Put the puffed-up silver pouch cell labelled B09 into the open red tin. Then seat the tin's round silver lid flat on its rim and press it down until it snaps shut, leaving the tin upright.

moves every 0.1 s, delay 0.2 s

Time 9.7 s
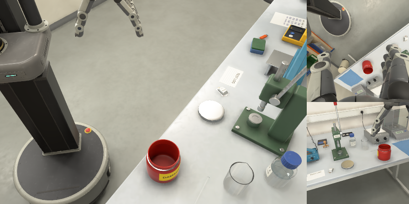C549 R468598414500600500599500516152t500408676i530590678m500590678r470590678e373502419

hold
Ri500503499r500503499
Ri500513494r500513494
Ri500520490r500520490
Ri500528483r500528483
Ri500522485r500522485
Ri500512491r500512491
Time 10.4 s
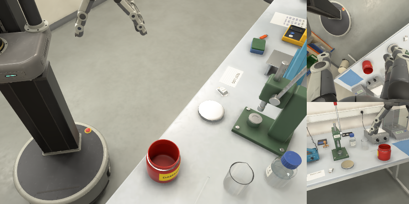C549 R468598414500600500599500516152t500408676i530611668m500590678r470611668e373502419

Ri500506495r500506495
Ri500503497r500503497
Rt500501500m500499500
R505505500t500509500m500491500
R514513501499500500500t500512500m500488500
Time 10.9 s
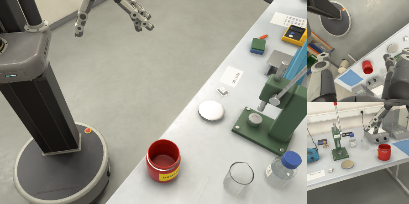C549 R468598414500600500599500516152t500407676i530623659m500590678r470623659e373502419

R525523502498500500500t500511499m500489499
R533531502498500499500t500509499m500490499
R537534502498500499500t500508500m500489500
R537535503497500499500t500507500m500488500
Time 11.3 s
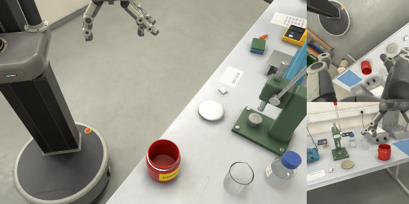C549 R476606414500600498599500516134t500420676i530621660m500577678r470621660e385505417

R538536503497500498500t500507500m500488500
R539536503497499498500t500507500m500488500
R539536503497499498500t500507500m500488500
R539537503497500498500t500508500m500488500
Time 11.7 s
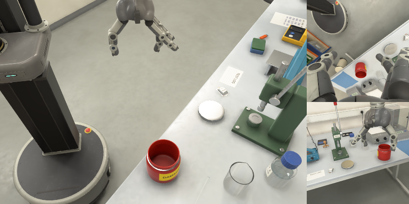C549 R493622415500600494599501516111t500428676i530621660m500562678r470621660e405514417

R539536504t500509500m500488498
R539535504498499498500t500509499m500488492
R539536503497499498500t500510500m500488487
R539536502497500498500t500510500m500489485
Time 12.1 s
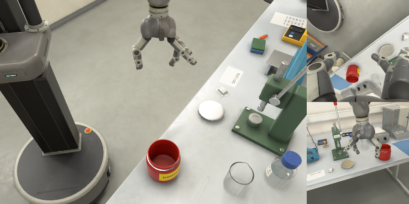C549 R510638417501600491599501516088t500436676i530621660m500548677r470621660e424528418

R539535502497500498500t500510500m500496493
R539535502497500498500t500509498m500497495
R538536502497500498500t500511491
R537538503497499498500t500512487
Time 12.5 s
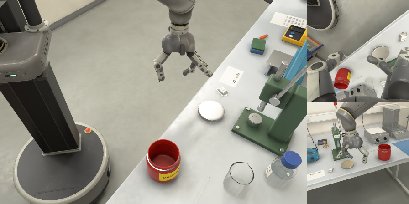C549 R527654418501599486599501516065t500447676i530621660m500535663r470621660e439548422

R534539502t500511485m500501500
R530540502498500498500t500509496i500502498m500494497r500502498
R523534502498500498500t500499500i500504497m500500499r500504497
R515525502t500500497m500501500
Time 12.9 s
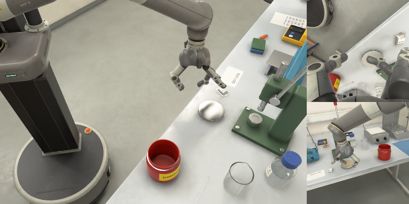C549 R543671419502599483599501516049t500462662i530621660m500534661r470621660e450575425

R508514501t500501497i500503497m500499500r500503497
Rt500505500i500497502m500490497r500497502
R501500500t500500499i500501499m500501501r500501499
Rt500499498m500504501
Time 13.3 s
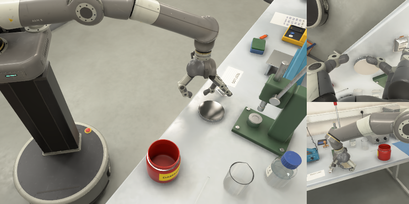C549 R548681420502598481599501516045t500464659i530624658m500532659r470624658e452587426

hold
hold
hold
hold
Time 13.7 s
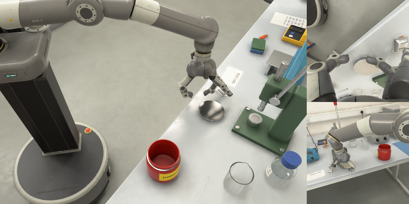C549 R549681420503598482599500516046t500464658i530624657m500534660r470624657e452586426

R501501499
R503502498
R504502497
R503503497
R501503499
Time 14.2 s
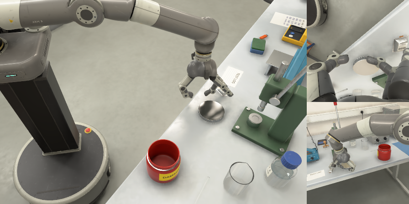C549 R550681419503598482599500516047t500464658i530624657m500534660r470624657e453590426

R499504500
R499504500
R500504500
R500504500
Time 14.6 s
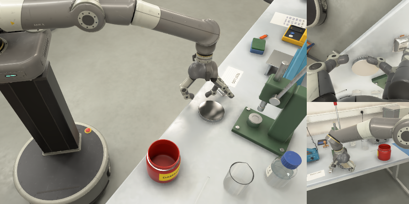C549 R550683419503598482599500516047t500464658i530624657m500534660r470624657e453592426

R500504500
R500504500
R500500500
R499498500
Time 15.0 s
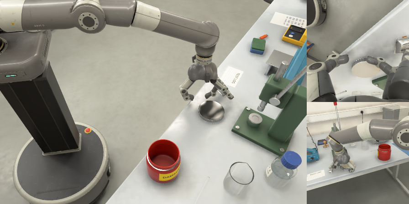C549 R550685419503598482599500516047t500464658i530626656m500534660r470624657e453593425

hold
Ri500499501
hold
Ri500498502
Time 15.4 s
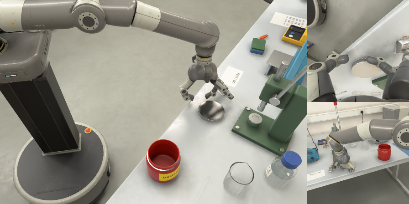C549 R550685419503598482599500516047t500464658i530626656m500534660r470624657e453593425

hold
R495500497499499500500
R487501492499497500500
R481501489500495500500
R479500487500494500500
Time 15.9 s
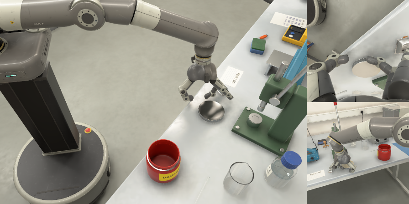C549 R548685417504598481598499518047t500464658i530626656m500534660r470624657e452585425

R480499487500494501500
R480500487500494501500
R480500486500495501500i500497502
R480500486500495501500
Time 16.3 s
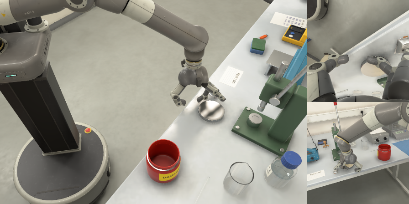C549 R539685411506598482596499528047t500464658i530625656m500534660r470624657e449569420

R482500487500495501500
R484500489500495501500i500497503
R489500492i500496504
R495500497499499501500
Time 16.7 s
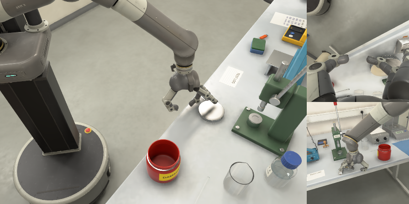C549 R531685406508598483594499535047t500464658i530624657m500534660r470624657e445560415

Ri500498502
hold
hold
R501495501500499501500
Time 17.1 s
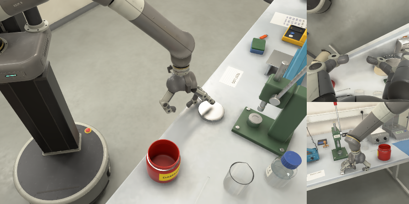C549 R530685405508598482593499536047t500464658i530624658m500534660r470624657e445559415

R504486502500497501500i500499501
R512483508500495500500
R522486517501493500500i500501499
R530494523501491501500i500501499
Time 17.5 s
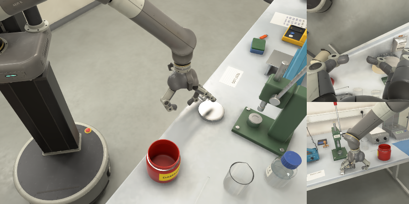C549 R533680406509598483592499540047t500464658i530623658m500534660r470624657e445558415

R534500525501490500500
R533503525502491500500i500501499
R531502523502492500500
R526502519501493499500
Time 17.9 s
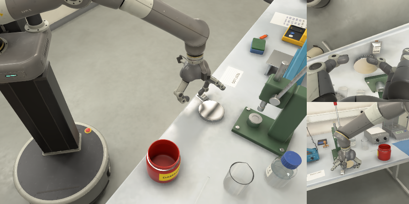C549 R547679417509599487585499553047t500464658i530624657m500534660r470624657e450573419

R520502513500495499500
R512501508500497499500
hold
R501499500
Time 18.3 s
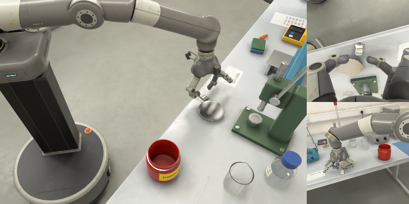C549 R555680424510599488580499559047t500464658i530624657m500534660r470624657e453590424

hold
hold
hold
R500506500501499499500
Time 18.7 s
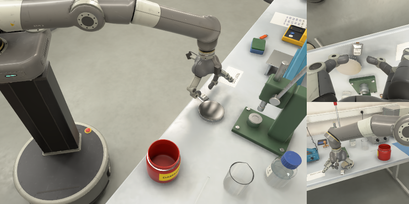C549 R556680424511599488580498559047t500464658i530624657m500534660r470624657e453590424

R499513501
R499515500
R500514500
R499512500
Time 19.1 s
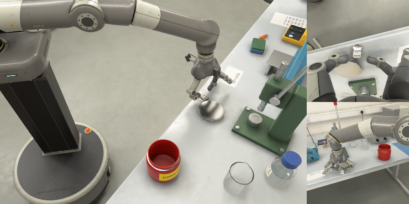C549 R556684424512599489580497560047t500464658i530624657m500534660r470624657e453591424

R500508500
R500504500
hold
hold
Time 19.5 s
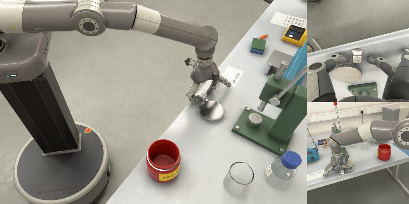C549 R556688424512599489580497560047t500464657i530624657m500534660r470624657e453594424

Rt500504500m500495500
hold
hold
Rt500505501m500495501
R500501500
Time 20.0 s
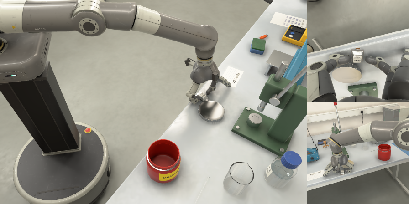C549 R556688424512599489580497560039t500467657i530624657m500529660r470624657e453594424

Rt500504501m500495500
Rt500503500m500495500
Rt500503500m500495500
Rm500495500
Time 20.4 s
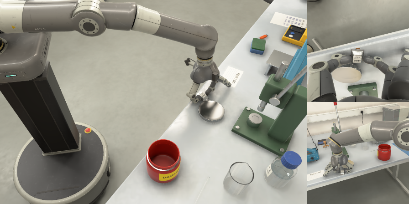C549 R556688424512599489580497560030t500471657i530624657m500524660r470624657e453594424

Rt500499500m500498499
Rt500501499i500495504m500496498r500495504
Ri500493506m500495497r500493506
Rt500503499i500493506m500494498r500493506
Ri500492506r500492506
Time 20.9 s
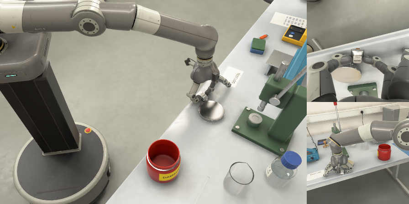C549 R556688424512599489580497560028t500472657i530621660m500523660r470621660e453594424

Rr500492506
R499501500500500500500i500492506r500492506
Ri500492506r500492505
Rr500493505
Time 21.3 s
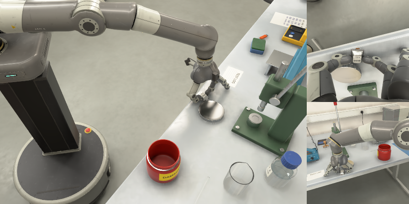C549 R556688425512599490580496560027t500471657i530619662m500522660r470612667e453594424

R499496499
R499486498498501500500i500492506r500495502
R499476495i500492505r500499500
R498469492498502499500i500492505r500499500
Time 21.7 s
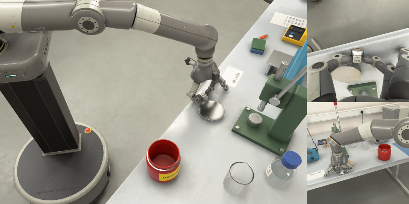C549 R556685424512599489580496559027t500471658i530613666m500522660r470604672e453591423

R497469481497503499500i500493504r500497501
R496472467497502499500i500493504
R495476457497502498500
R493478453496503498500
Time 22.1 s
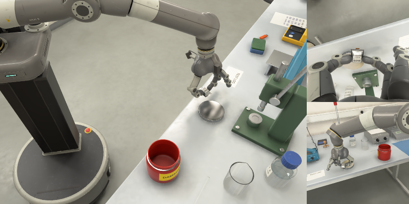C549 R555672415514598485582497557027t500471658i530604672m500522660r470601673e451577420

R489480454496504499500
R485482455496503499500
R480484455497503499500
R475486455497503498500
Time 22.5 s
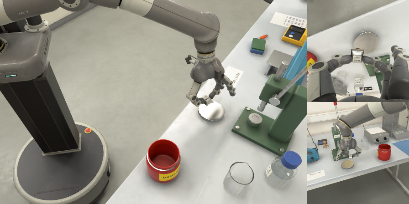C549 R551664394516596479584498553027t500471658i530601673m500522660r470600674e447564412

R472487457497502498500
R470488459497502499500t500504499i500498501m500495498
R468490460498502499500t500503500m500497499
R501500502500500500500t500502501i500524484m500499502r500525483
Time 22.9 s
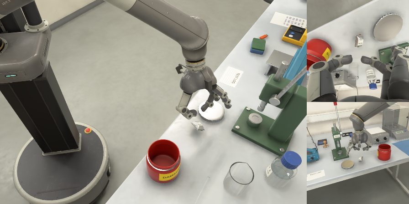C549 R539658375518595474586497551020t500474657i530601673m500517658r470600674e439549404

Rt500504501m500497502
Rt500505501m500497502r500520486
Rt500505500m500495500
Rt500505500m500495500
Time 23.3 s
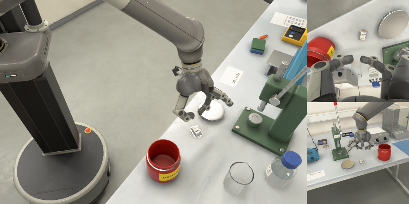C549 R540658376518595474586498551014t500478658i530623659m500514660r470623658e439549404

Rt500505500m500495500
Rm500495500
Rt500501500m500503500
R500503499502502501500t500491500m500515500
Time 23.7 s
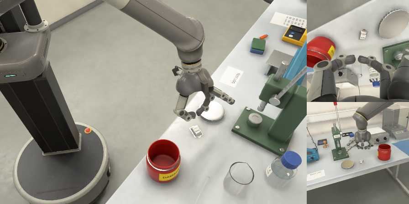C549 R539658375518595474586497551003t500483658i530624657m500509660r470625657e439549404

R501509500505505501500t500483501m500523500
R504515501507507502500t500482500m500521500
R504517501508507503500
R503518501509508503500
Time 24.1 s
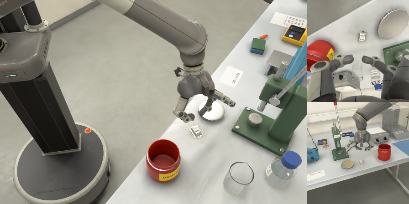C549 R540662375515597479590496544034t500471659i530624657m500528660r470625657e441554402

R503518501509509503500
R503518501509508503500
R503518501509508502500
R503518501509509502500
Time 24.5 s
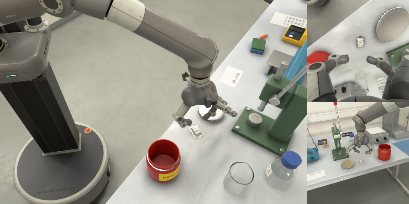C549 R541670376507599491595496532047t500464658i530624657m500534660r470625657e445567398

R503517501509508503500
R504516501507507502500
R503513501506506501500
R501507501504504501500
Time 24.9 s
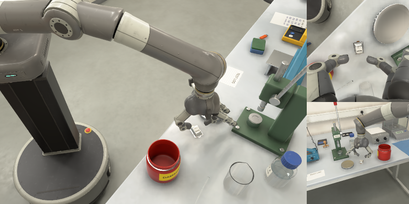C549 R543678377503600503598497519047t500464658i530624657m500534660r470625657e448581394

hold
hold
hold
hold
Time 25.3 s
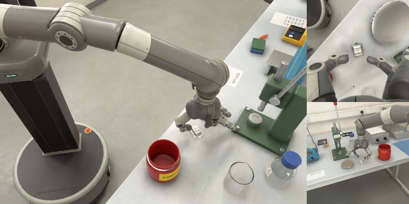C549 R543680378502600506599497516047t500464658i530624657m500534660r470625657e449586394

R501507500
R502514501
R502517501499499500500
R502514500
R500511500
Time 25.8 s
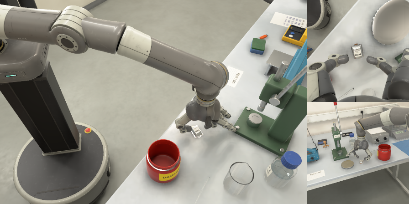C549 R544684378502600506599497516047t500464658i530624657m500534660r470625657e449591395

R500509500
hold
hold
Rt500503500m500496500
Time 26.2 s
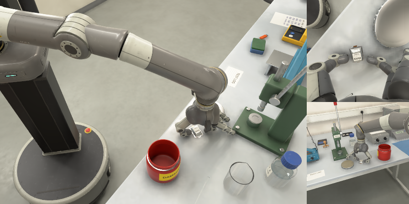C549 R544688378502600505599497517047t500464657i530624657m500534660r470625657e450595395

R500502500t500504500m500495500
Rm500495500
Rt500506501m500495500
Rm500495500
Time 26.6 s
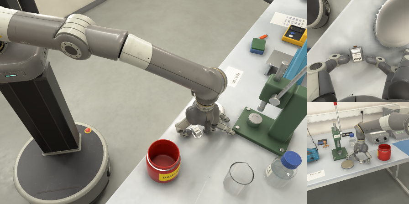C549 R544688378502600505599497517040t500467657i530624657m500530660r470625657e450595395

Rm500495500
Rt500503500m500495500
Rt500503500m500495500
Rt500503500m500495500
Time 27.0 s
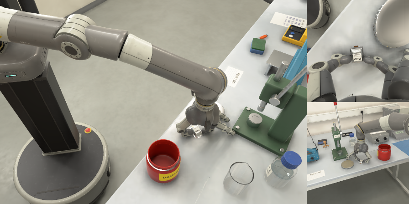C549 R544688378502600505599497517030t500471658i530624657m500524660r470625657e450595395

Rt500499500m500499499
Rt500501499i500497502m500496498r500497503
Rt500502499i500493506m500495497r500493506
Ri500493506m500494498r500493506
Rt500503500i500492506r500492506
